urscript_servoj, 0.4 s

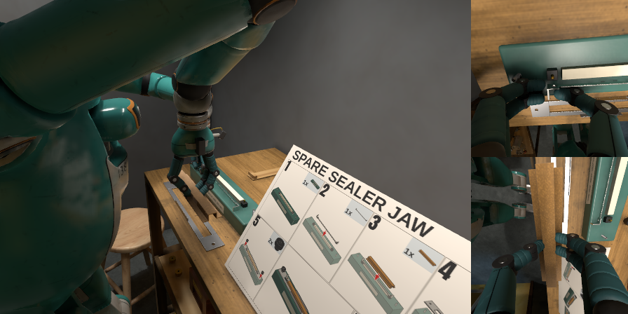R joints 120 46 -105 129 102 -58 88, 289 -60 147, 0 0 -100, 98 18 0, 13, tips 0 -15 145, 12 14 145, -12 14 145. L joints 56 60 -55 121 -107 93 -18, 362 202 50, 0 0 -100, 5 -100 0, 11, tips 0 15 130, 12 -14 131, -12 -14 131. Torso joints 487. Base. Camera 182 -606 486, 31 85 -42, 94 -32 5
servoj([2.1006, 0.8086, -1.8268, 2.2592, 1.7814, -1.0188, 1.5397]) # right
rq_move(229) # right
set_thumb([0.000, -0.015, 0.145]) # right
set_index([0.012, 0.014, 0.145]) # right
set_middle([-0.012, 0.014, 0.145]) # right
servoj([0.9742, 1.0398, -0.9553, 2.1173, -1.8631, 1.6191, -0.3157]) # left
rq_move(232) # left
set_thumb([0.000, 0.015, 0.130]) # left
set_index([0.012, -0.014, 0.131]) # left
set_middle([-0.012, -0.014, 0.131]) # left
set_torso([0.487])
set_base([0.000, 0.000, 0.0000])

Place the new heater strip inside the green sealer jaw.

servoj([2.1006, 0.8080, -1.8266, 2.2583, 1.7821, -1.0191, 1.5392]) # right
rq_move(255) # right
set_thumb([0.000, 0.020, 0.121]) # right
set_index([0.012, -0.011, 0.133]) # right
set_middle([-0.012, -0.011, 0.133]) # right
servoj([0.9762, 1.0402, -0.9536, 2.1087, -1.8609, 1.6170, -0.3304]) # left
rq_move(254) # left
set_thumb([0.000, 0.009, 0.130]) # left
set_index([0.012, -0.007, 0.130]) # left
set_middle([-0.012, -0.007, 0.131]) # left
set_base([0.000, 0.000, 0.0002])
